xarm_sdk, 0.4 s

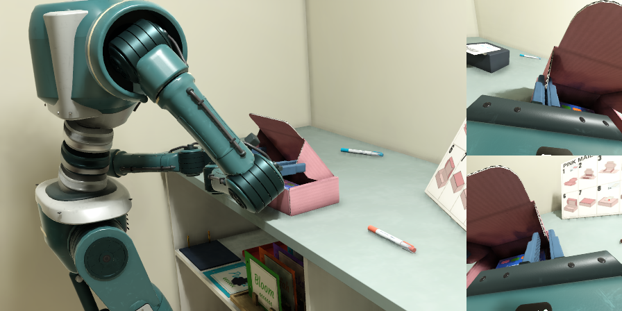R 451 -80 915, 100 0 -7, 0 -100 -4, 18. L 461 117 913, 99 10 -7, 11 -99 4, 2. Base. Camera -320 -1356 1338, 42 87 -25, 89 -45 -8
right.set_servo_cartesian([450.9, -79.8, 914.5, -148.3, -85.4, -31.7])
right.set_gripper_position(139)
left.set_servo_cartesian([461.3, 117.2, 913.2, 150.1, -85.3, 36.1])
left.set_gripper_position(16)
base.move(0.0, 0.0, 0.0)

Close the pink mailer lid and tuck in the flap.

right.set_servo_cartesian([421.1, -86.6, 930.2, -161.9, -77.5, -16.1])
right.set_gripper_position(0)
left.set_servo_cartesian([461.1, 117.3, 912.8, 148.4, -85.2, 37.8])
left.set_gripper_position(0)
base.move(0.0, 0.2, 0.0)
